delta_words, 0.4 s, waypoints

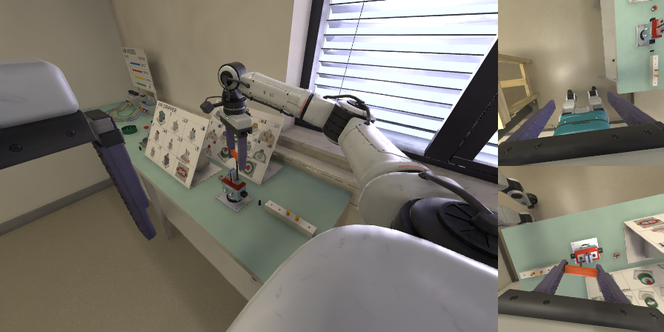R -41 346 528, 0 100 0, -48 0 88, 71. L -163 178 82, 0 100 0, 64 0 77, 128. Base. Head -50 35. Camera 541, 0 57 82, 100 0 0

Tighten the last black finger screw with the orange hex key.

R right 0 cw 48 close 10 L right 0
